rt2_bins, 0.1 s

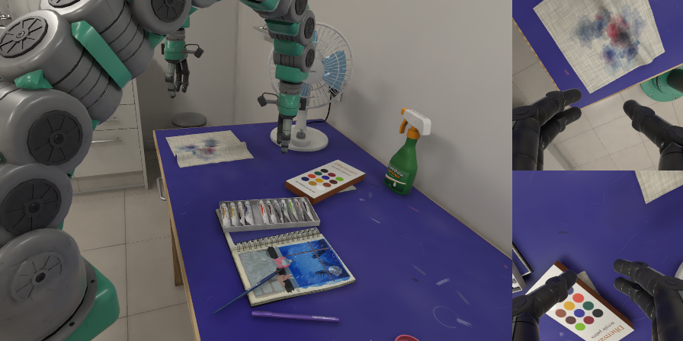R 736 -182 102, 0 0 -100, 82 57 0, 41, tips 0 -32 146, 12 25 147, -12 26 147. L 675 187 183, -1 0 -100, -89 -46 1, 47, tips 0 38 146, 12 -26 147, -12 -26 147. Camera -11 -615 498, 71 50 -50, 60 -80 7

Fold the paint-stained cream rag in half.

0 124 140 127 127 127 110 187 128 134 127 128 125 127 128 124 127 133 127 122 127 128 112 185 128 126 128 128 128 128 128 128 128
